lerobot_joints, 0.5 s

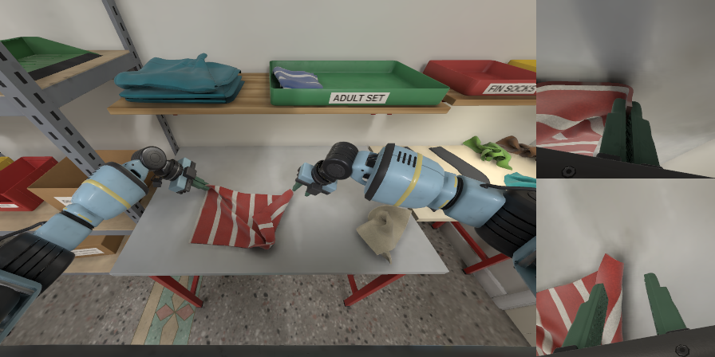R joints 101 35 -84 93 68 -62 -106, 599 -114 832, 32 29 -90, -19 -91 -36, 38. L joints 80 36 -48 67 83 -70 -78, 648 237 795, 23 -53 -82, 97 1 26, 3. Torso joints 395. Base. Head 0 46. Camera 199 0 1300, 70 0 -72, 0 -100 0
{"right_j1.pos": 100.7, "right_j2.pos": 35.0, "right_j3.pos": -84.1, "right_j4.pos": 93.0, "right_j5.pos": 68.4, "right_j6.pos": -62.2, "right_j7.pos": -105.8, "right_grip.pos": 34, "left_j1.pos": 79.9, "left_j2.pos": 35.5, "left_j3.pos": -48.2, "left_j4.pos": 67.3, "left_j5.pos": 82.5, "left_j6.pos": -69.5, "left_j7.pos": -78.3, "left_grip.pos": 2, "t1.pos": 394.5, "forward.pos": 0.0, "left.pos": 0.0, "turn_left.pos": 0.0, "pan.pos": 0.1, "tilt.pos": 45.8}

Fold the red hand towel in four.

{"right_j1.pos": 102.0, "right_j2.pos": 32.7, "right_j3.pos": -86.0, "right_j4.pos": 88.5, "right_j5.pos": 70.7, "right_j6.pos": -60.8, "right_j7.pos": -127.6, "right_grip.pos": 34, "left_j1.pos": 80.0, "left_j2.pos": 35.5, "left_j3.pos": -48.2, "left_j4.pos": 67.2, "left_j5.pos": 82.6, "left_j6.pos": -69.6, "left_j7.pos": -78.3, "left_grip.pos": 2, "t1.pos": 394.5, "forward.pos": 0.0, "left.pos": -0.2, "turn_left.pos": 0.0, "pan.pos": 0.1, "tilt.pos": 45.8}
